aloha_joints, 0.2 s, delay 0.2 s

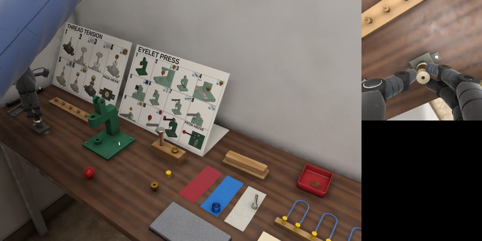R joints 113 -12 -111 102 -60 16 -36, 539 308 89, 0 0 -100, -49 -87 0, 13, tips 0 -20 176, 15 16 178, -15 17 177. Torso joints 633. Base. Camera 103 -750 763, 63 51 -58, 63 -78 0
[1.975, -0.215, -1.939, 1.782, -1.042, 0.287, -0.625, 0.09, 0.000, -0.020, 0.176, 0.015, 0.016, 0.178, -0.015, 0.017, 0.177, 0.633, 0.000, 0.000, 0.000]

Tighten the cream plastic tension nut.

[1.892, -0.189, -1.859, 1.769, -1.167, 0.234, 0.152, 0.00, 0.000, -0.009, 0.172, 0.015, 0.008, 0.175, -0.015, 0.011, 0.175, 0.633, 0.000, 0.000, 0.000]
